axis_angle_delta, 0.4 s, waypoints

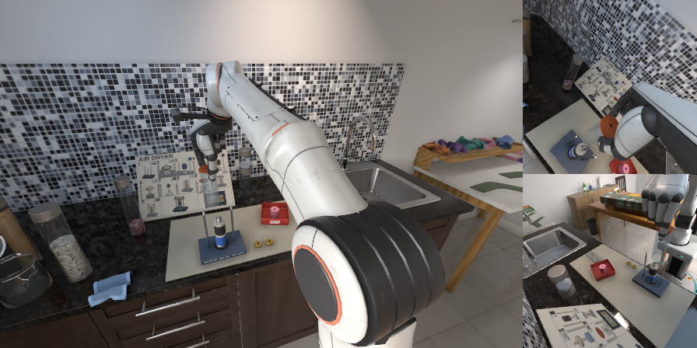R 651 161 319, 0 0 -100, 93 35 1, 26, tips 22 33 176, 22 98 178, 9 63 90, -15 60 80, -31 59 72. Camera 31 136 618, 86 -20 -46, -23 -97 0

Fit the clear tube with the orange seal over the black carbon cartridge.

position: -1.5 -1.7 -3.8; rotation: -0.60 0.80 0.00 0.5; gripper: 1.1; thumb: 0.1 1.4 -0.3; index: 0.2 -1.3 -0.3; middle: 0.0 0.0 0.0; ring: 0.0 0.1 -0.1; little: 0.1 0.0 0.0
